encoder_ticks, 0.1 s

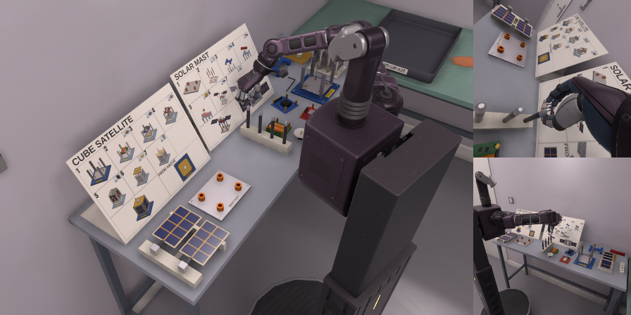R joints 97 47 -114 85 128 -45 -56, 531 -151 151, 0 0 -100, 26 97 0, 21, tips 13 23 104, 20 57 105, 5 57 104, -9 34 55, -18 33 50. Torso joints 737. Base. Camera -336 673 1099, 52 -46 -71, -66 -75 0
3147,2582,746,3019,3505,1536,1411,21,13,23,104,20,57,105,5,57,104,-9,34,55,-18,33,50,737,0,0,2048

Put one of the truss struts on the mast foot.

3147,2582,746,3019,3505,1536,1411,24,13,20,105,20,59,105,5,58,105,-8,34,55,-17,32,50,737,0,0,2048
